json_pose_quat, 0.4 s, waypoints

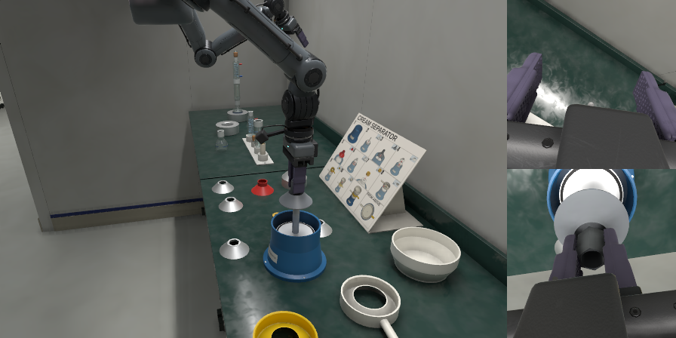R 288 -529 236, 0 0 -100, 0 -100 0, 25. L 574 334 501, 61 25 -75, 40 -92 2, 94. Base. Camera 18 -1290 642, 19 89 -41, 98 -21 -2
{"right": {"position": [0.288, -0.529, 0.236], "rotation": [0.001, -1.000, 0.002, 0.002], "gripper": 0.025}, "left": {"position": [0.574, 0.334, 0.501], "rotation": [0.063, -0.916, -0.193, -0.346], "gripper": 0.094}, "base": [0.000, 0.000, 0.000]}

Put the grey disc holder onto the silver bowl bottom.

{"right": {"position": [0.290, -0.529, 0.230], "rotation": [0.000, -1.000, 0.002, 0.001], "gripper": 0.020}}
